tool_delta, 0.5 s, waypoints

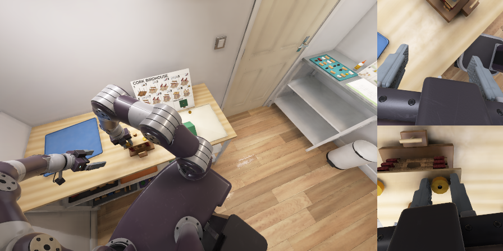R -368 756 332, 0 100 0, -87 0 -49, 31. L -471 679 217, 28 88 39, 81 0 -58, 94. Base. Head -52 59. Camera 888, 0 85 52, 100 0 0

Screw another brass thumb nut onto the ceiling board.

R500501500500500525487 L500500500500500500500 B500500500
